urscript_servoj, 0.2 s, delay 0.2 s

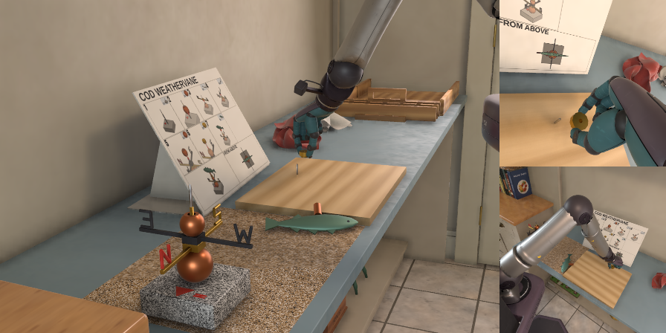R joints 55 54 5 95 32 -7 -26, 437 -446 875, 8 4 -100, 50 -86 0, 11, tips 14 29 124, 15 65 125, 7 44 68, -10 40 60, -21 40 54. Torso joints 755. Base. Camera 557 988 1257, 1 -96 -28, -100 0 -3
servoj([0.9672, 0.9355, 0.0938, 1.6592, 0.5621, -0.1284, -0.4477])
rq_move(226)
set_thumb([0.014, 0.029, 0.124])
set_index([0.015, 0.065, 0.125])
set_middle([0.007, 0.044, 0.068])
set_ring([-0.010, 0.040, 0.060])
set_little([-0.021, 0.040, 0.054])
set_torso([0.755])
set_base([0.000, 0.000, 0.0000])

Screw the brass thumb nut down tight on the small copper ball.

servoj([0.6475, 0.6615, -0.1182, 1.8334, 0.6562, -0.0033, -0.3881])
rq_move(255)
set_thumb([0.016, 0.045, 0.119])
set_index([0.018, 0.050, 0.120])
set_middle([0.007, 0.044, 0.064])
set_ring([-0.010, 0.041, 0.057])
set_little([-0.021, 0.041, 0.052])
